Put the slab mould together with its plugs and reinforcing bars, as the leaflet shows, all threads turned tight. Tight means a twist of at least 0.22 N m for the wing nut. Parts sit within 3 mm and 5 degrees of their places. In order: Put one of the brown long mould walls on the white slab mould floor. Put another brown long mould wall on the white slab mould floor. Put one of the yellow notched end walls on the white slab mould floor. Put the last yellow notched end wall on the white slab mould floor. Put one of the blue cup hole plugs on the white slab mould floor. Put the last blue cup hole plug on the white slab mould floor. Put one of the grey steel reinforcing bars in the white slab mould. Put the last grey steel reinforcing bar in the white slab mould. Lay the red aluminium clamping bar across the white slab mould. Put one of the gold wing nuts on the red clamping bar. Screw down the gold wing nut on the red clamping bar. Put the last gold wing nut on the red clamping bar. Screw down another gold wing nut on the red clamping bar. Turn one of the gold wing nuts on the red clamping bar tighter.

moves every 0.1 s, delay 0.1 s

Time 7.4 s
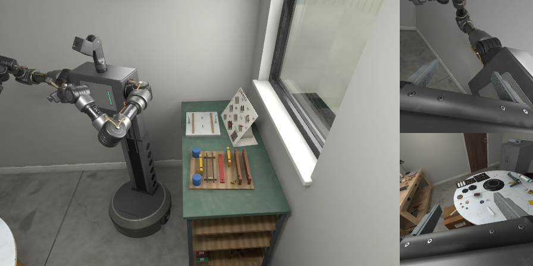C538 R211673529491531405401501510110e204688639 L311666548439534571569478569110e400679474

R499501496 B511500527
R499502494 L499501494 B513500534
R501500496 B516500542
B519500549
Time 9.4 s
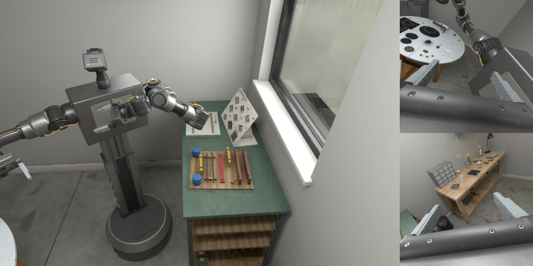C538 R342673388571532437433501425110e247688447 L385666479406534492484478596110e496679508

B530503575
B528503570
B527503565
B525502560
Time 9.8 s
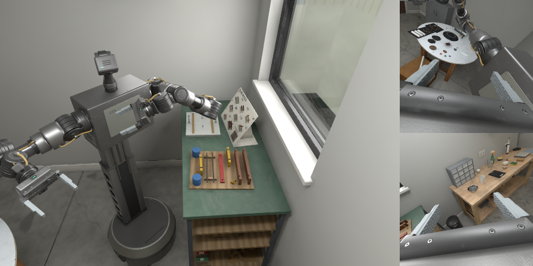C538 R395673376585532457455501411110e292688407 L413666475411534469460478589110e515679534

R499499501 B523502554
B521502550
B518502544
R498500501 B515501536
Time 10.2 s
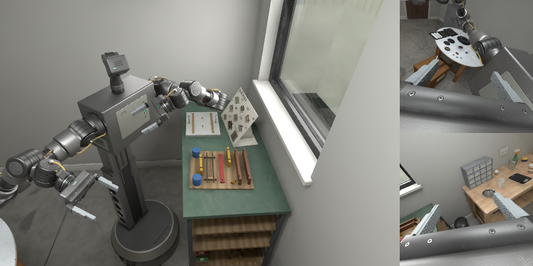C538 R429673375590532471469501405110e321688390 L431666476417534455446478582110e522679549

B512501531
R497499501 B509501525
B506501518
R497499500 L498500500 B504501510
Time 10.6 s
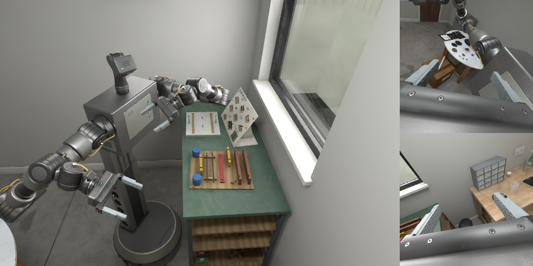C538 R445673377592532478477501403110e333688385 L439666478421534449440478577110e524679556

hold
hold
hold
hold
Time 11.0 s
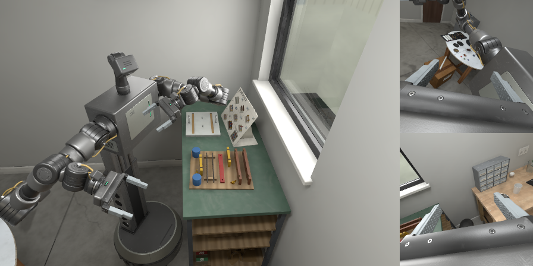C538 R448673378593532480478501402110e336688384 L441666478422534448439478576110e524679558

hold
hold
hold
hold
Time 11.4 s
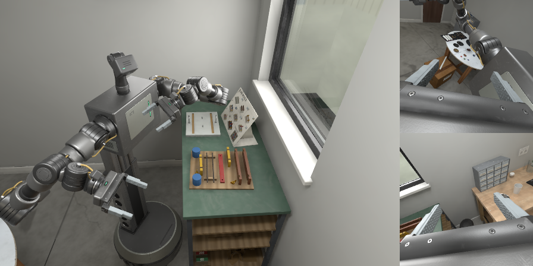C538 R448673378593532480478501402110e336688383 L441666478422534447439478576110e524679558

hold
L509508504500498499460 B500500500
L520517509501496498460
L534528515502494496460
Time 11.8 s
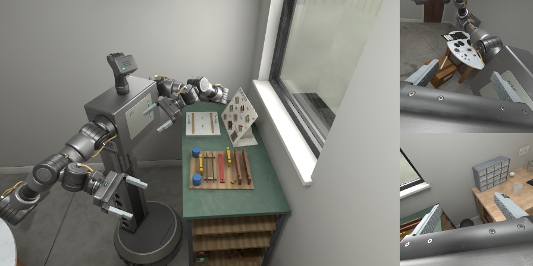C538 R448673377593531480479501402110e337688383 L444669480424535446437479574103e525680562

L542534519502493495460
L548540521502492494460
L549542522502492494462
L550543522503491494500
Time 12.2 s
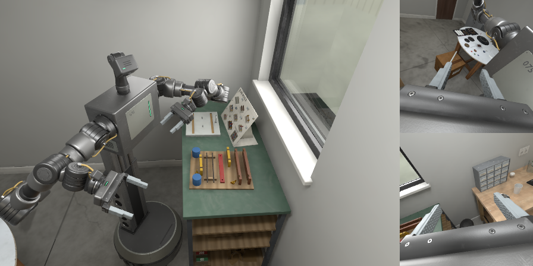C538 R448673378593532480479501402110e337688383 L462684487433542439428482567045e528687580

L550543522504491494500
L551543522504491494500
L552544522504491494500
L552544522504491495500
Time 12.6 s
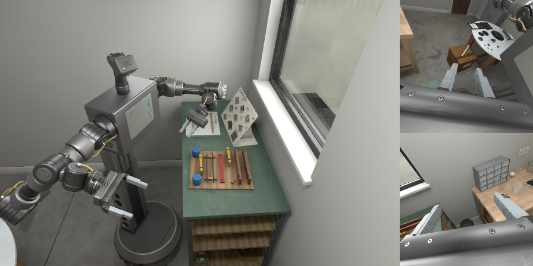C538 R448673378593531480479501402110e337688383 L482701496444550434419485557036e526693599

L552543522504491495500
L552543522504490494500
L551542522504490494500
L551544523505491495500
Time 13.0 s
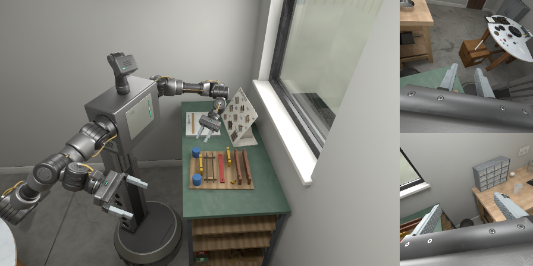C538 R448673378593531480479501402110e337688383 L503718505457557430412488545036e523697612

L551543523505491495500
L551543523505491495500
L551543523505490495500
L551543523505491496500
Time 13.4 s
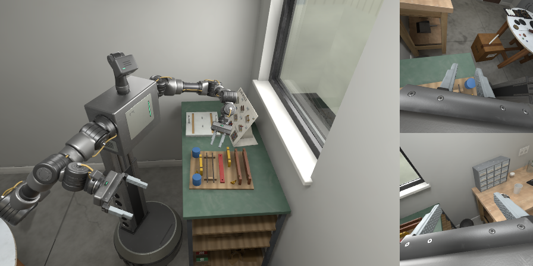C538 R448673378593532480479501402110e337688383 L523736514469564429406491533036e520700619

L552543523505491496500
L551542523505491496500
L551543523506490496500
L551542523506490496500
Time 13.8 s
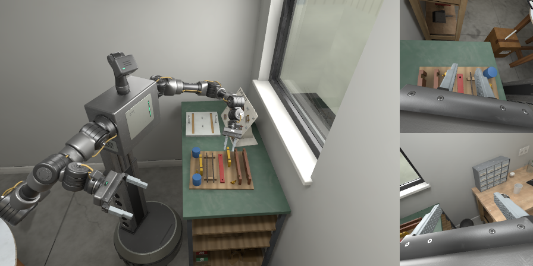C538 R448673378593532480479501402110e337688383 L541751522479569431403494523036e519702620

L551542522506490496500
L551543522506491496500
L551543522506491496500
L545542519505492497500
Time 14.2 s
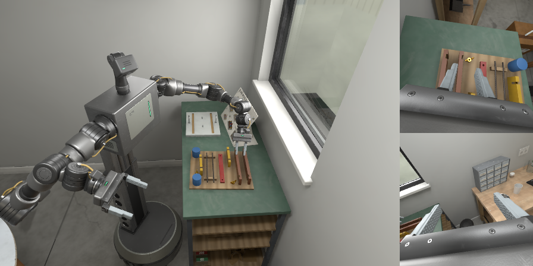C538 R448673378593532480479501402110e337688383 L564770532492576435400497509036e520704613

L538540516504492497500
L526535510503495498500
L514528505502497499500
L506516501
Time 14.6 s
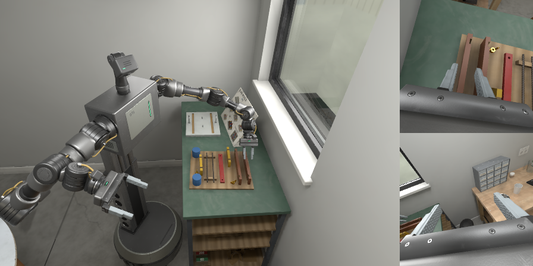C538 R448673378593532480479501402110e337688383 L575783537498578438400499502036e522707605

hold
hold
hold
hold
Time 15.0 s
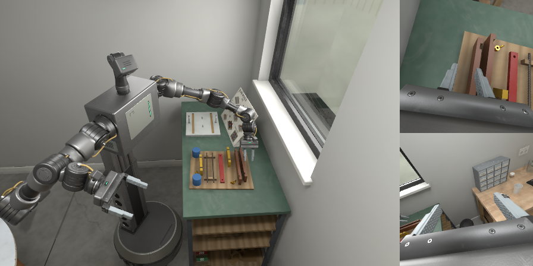C538 R448673378593532480479501402110e337688383 L576786538499579438400500501036e522708602

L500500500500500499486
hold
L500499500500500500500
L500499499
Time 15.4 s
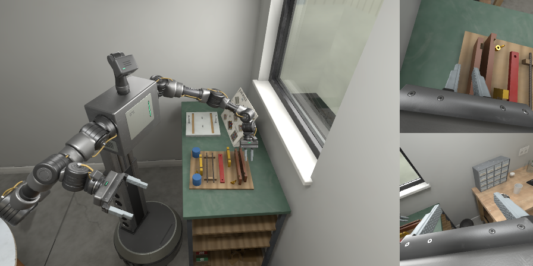C538 R448673378593532480479501402110e337688383 L576786538500579438400501501022e522708603

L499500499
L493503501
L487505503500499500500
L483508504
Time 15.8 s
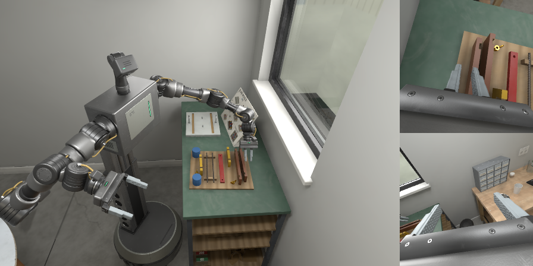C538 R448673378593532480479501402110e337688383 L574787538500579439400500501022e521709606

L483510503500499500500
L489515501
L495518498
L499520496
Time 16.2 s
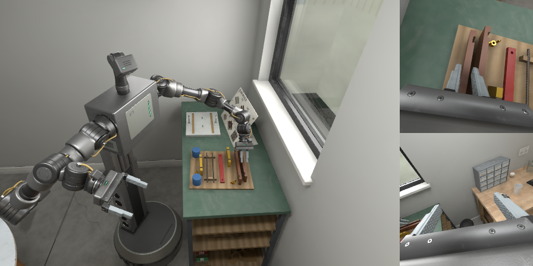C538 R448672378593531480479501402110e337688383 L569791539500579439400500500022e518712610

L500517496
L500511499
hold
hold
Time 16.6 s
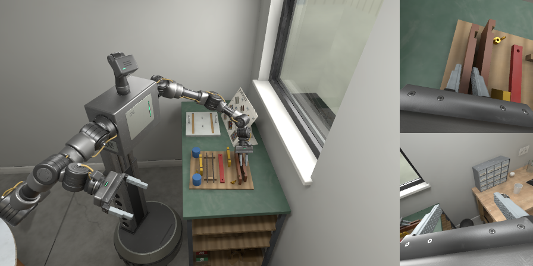C538 R448673378593532480479501402110e337688383 L569797537500579439400500500022e518716606

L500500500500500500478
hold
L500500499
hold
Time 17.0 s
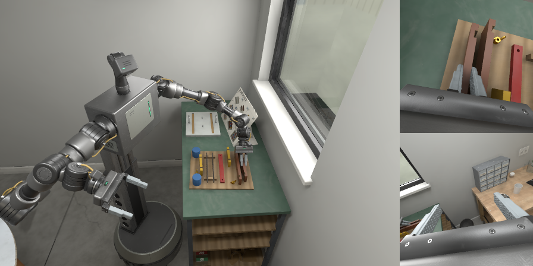C538 R448673378593532480479501402110e337688383 L569797537500579439400500500015e518716606

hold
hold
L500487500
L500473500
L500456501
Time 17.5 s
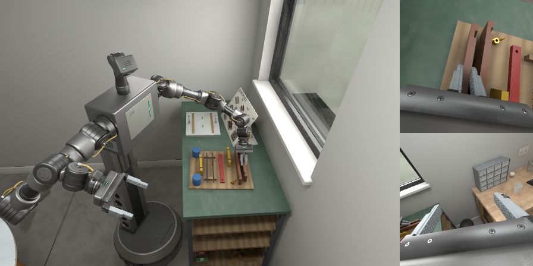C538 R448673378593532480479501402110e337688383 L569792537500579439400500499015e518713609

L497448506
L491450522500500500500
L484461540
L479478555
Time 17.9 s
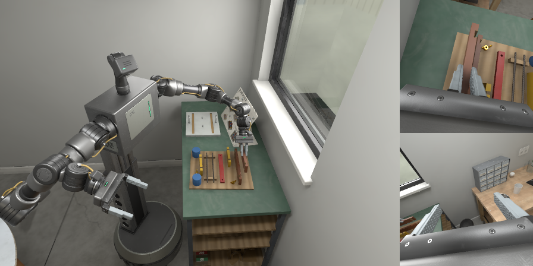C538 R448673377593532480479501402110e337688383 L566774545501579439400501499015e516705623

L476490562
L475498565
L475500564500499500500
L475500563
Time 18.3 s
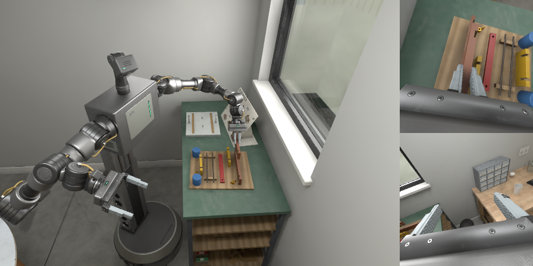C538 R448673378593532480479501402110e337688383 L557772570501579439400500499015e505700644

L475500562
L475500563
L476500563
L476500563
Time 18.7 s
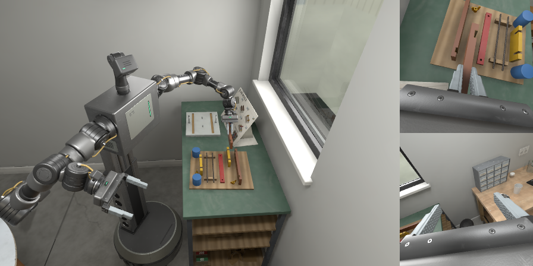C538 R448673378593531480479501402110e337688383 L547772594502579439400501498015e492692659

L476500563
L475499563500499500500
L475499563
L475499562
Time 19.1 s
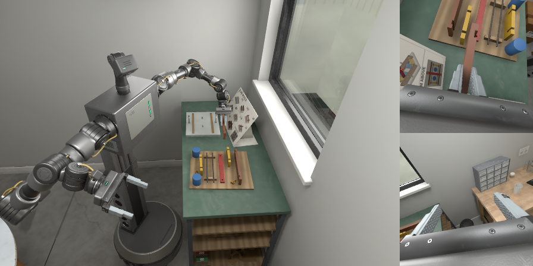C538 R448673378593531480479501402110e337688383 L538772620502579438400501497015e480683668

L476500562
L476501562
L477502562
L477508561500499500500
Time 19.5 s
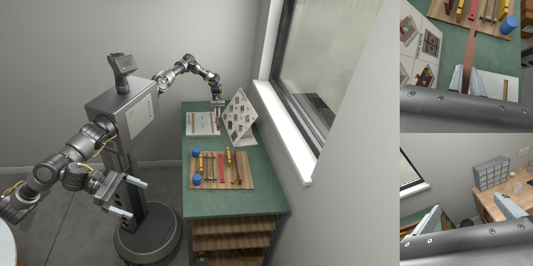C538 R448673378593531480479501402110e337688383 L528772644502579438400501497015e474676671

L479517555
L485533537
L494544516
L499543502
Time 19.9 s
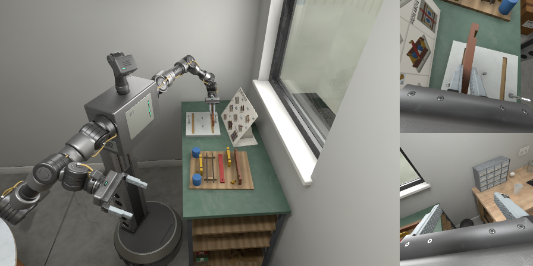C538 R448672378593531480479501402110e337688383 L522781660503578438400501497015e475679671

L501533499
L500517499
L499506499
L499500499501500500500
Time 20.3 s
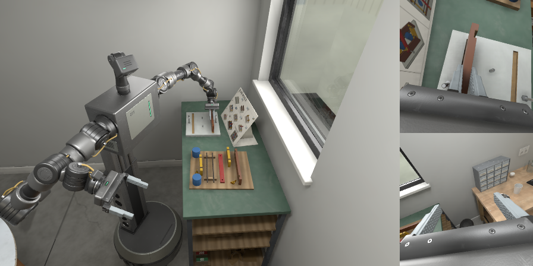C538 R448673378593532480479501402110e337688383 L522792660502579438400500497015e479690668

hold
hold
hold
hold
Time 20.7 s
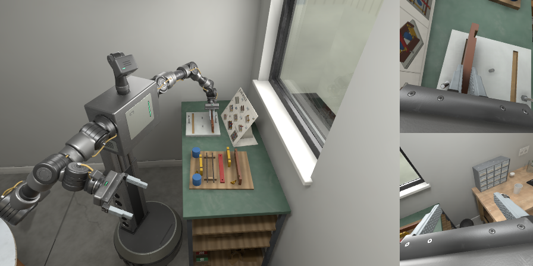C538 R448673378593532480479501402110e337688383 L522793660502579439400500497015e479690668

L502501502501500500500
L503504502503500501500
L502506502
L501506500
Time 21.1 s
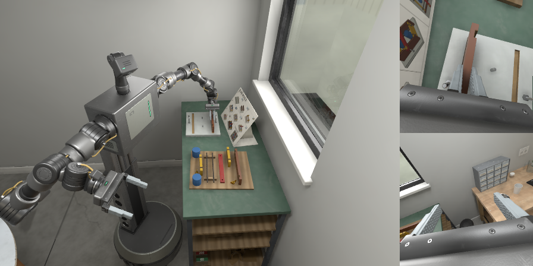C538 R448673378593531480479501402110e337688383 L523794661502580441400500497015e480691667

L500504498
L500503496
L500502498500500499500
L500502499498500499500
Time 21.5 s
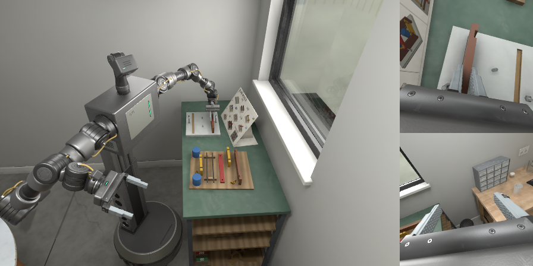C538 R448673378593532480479501402110e337688383 L523795660501580441400499497015e480692667

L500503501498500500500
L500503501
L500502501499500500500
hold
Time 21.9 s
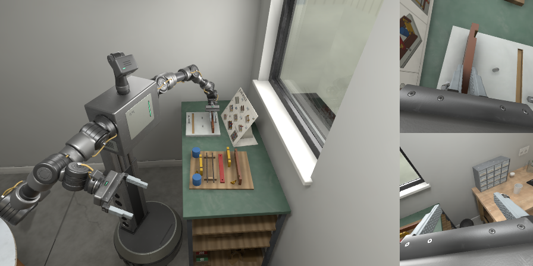C538 R448673378593532480479501402110e337688383 L523797660501579439400500497015e481694666

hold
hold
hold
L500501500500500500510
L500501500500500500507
